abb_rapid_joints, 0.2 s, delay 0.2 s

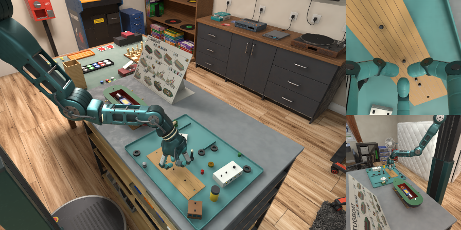R joints 44 21 67 -15 -50 -156, 413 -352 881, 0 0 -100, -46 89 0, 15, tips 0 -16 136, 14 8 137, -14 8 136. Torso joints 828. Base. Camera 36 -767 1586, 52 58 -63, 74 -67 0
MoveAbsJ [44.1,21.3,66.6,-15.0,-50.4,-155.9], vmax, fine, tool0;
g_MoveTo 15.2;
Set_thumb [0.0,-16.4,136.5];
Set_index [13.6,7.9,136.6];
Set_middle [-13.5,7.8,136.1];
Set_torso [827.5];
Set_base [0.0,0.0,0.0];

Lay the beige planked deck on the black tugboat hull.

MoveAbsJ [44.1,21.5,64.3,-15.5,-48.3,-155.2], vmax, fine, tool0;
g_MoveTo 15.1;
Set_thumb [0.0,-16.0,136.6];
Set_index [13.3,8.2,136.3];
Set_middle [-13.5,8.4,136.3];
